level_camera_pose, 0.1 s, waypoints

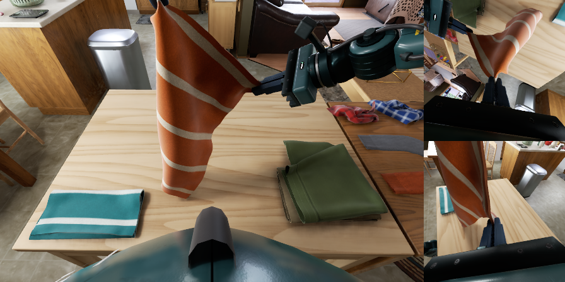R 107 264 401, -71 57 41, 27 -32 91, 3. L -85 84 382, 26 84 48, -96 30 0, 4. Base. Head 0 48. Camera 1422, 0 74 67, 100 0 0
R527566350429557541527468591003 L479521346526584548404530500004 B500500500 E500500

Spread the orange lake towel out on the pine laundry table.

R534555353447571546520457588000 L475525350527585545405530499000 B501499501 E504498
